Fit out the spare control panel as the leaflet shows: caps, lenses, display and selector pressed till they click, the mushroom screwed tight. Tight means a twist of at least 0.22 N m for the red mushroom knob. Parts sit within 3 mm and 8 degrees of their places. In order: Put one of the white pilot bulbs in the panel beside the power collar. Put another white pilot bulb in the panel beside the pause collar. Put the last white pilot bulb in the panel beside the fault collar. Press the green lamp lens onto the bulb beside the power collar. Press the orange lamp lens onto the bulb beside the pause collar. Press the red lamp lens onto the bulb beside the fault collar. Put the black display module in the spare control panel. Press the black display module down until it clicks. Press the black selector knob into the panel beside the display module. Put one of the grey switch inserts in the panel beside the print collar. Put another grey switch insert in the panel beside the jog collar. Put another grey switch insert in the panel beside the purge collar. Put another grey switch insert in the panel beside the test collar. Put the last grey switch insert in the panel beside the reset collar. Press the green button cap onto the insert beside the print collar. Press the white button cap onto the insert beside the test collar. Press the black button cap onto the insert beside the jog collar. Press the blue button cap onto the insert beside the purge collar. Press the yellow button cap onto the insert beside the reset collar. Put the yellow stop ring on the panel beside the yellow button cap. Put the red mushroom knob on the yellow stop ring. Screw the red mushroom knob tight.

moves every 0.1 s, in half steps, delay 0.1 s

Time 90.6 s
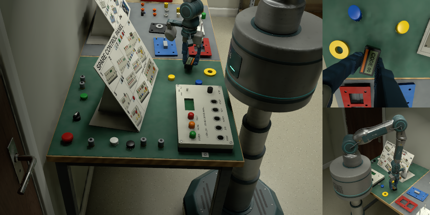C540 R534717590500600500404500528034e530556589

R495468385500488500500
R499468385498488501500
R503466386498488501500
R505466386498488501500
R507468383498488501500
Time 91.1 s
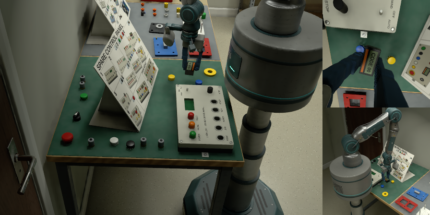C540 R533709565500600501402500519034e520551569

R505474384498488501500
R500484383498488501500
R494496383498488501500
R488510383498488499500
R483522388498488499500
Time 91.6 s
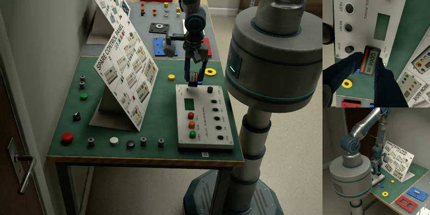C540 R532705533500600501400500508034e515547528

R483528409498490501500
R487528435498494501500
R492524467496496501500
R496520487
hold
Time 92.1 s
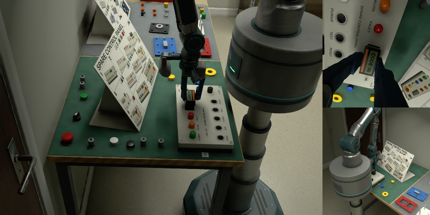C540 R529711515500600501400500502034e514552511

R501502502
hold
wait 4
R501498502
hold
hold
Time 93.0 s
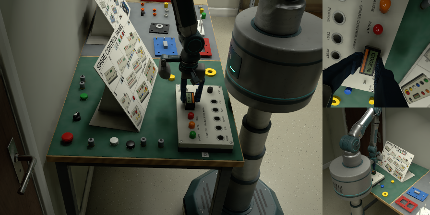C540 R529712515500600500400500501034e513554511

R502498501
hold
hold
R502498501
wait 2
R502500501500498500500
R503504503
R503508503
R502510501
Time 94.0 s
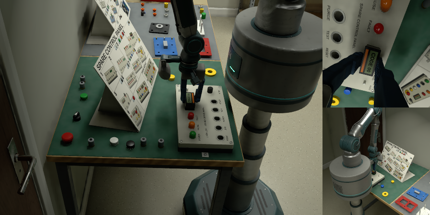C540 R529713516500600500400500500034e513555512

R502510501
R502510501
R502510501
R502508499
R502504499
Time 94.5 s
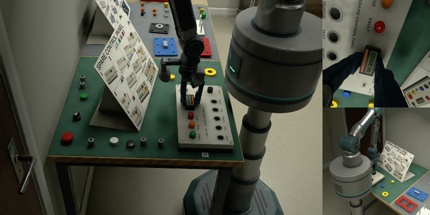C540 R529716516500600500400500500034e512559511

hold
hold
R502500499500500500514
R502498499500500500510
hold
hold
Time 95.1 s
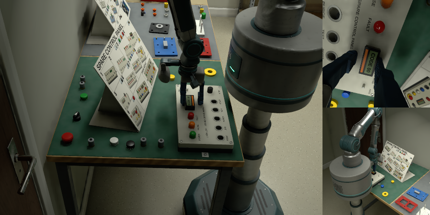C540 R529717516500600500400500500048e511559511

hold
hold
hold
R501492502
R500484500
R498474501
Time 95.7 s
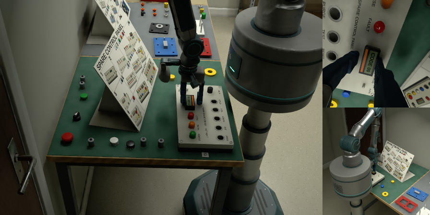C540 R528715516500600500400500500044e512557512

R504472501
R525478501
R546490501
R540500501
R519504501
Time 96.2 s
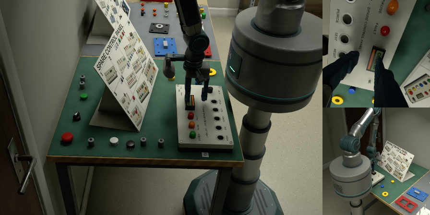C540 R535712516500600500400500500044e514555510

R502504501
hold
hold
hold
R502500501
R502506501
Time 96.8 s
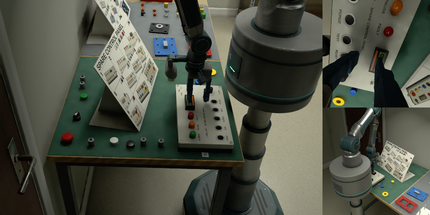C540 R535712516500600500400500500044e513556510

R502510499
R502512499
R502516499
R502518499
R502516499
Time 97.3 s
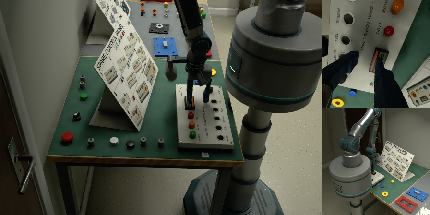C540 R535714516500600500400500500044e512558510

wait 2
R502494499
R500472500500496500503
R484444496500486500503
R465424494500474500503
R436420488500464500494
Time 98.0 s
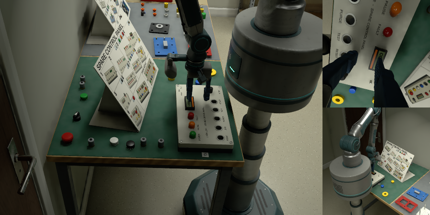C540 R533709515500600500400500497047e515552510

R416426485500458500500
R403432483500458500500
R401434484500458500500
R403432483500458500500
R405430483500458500500
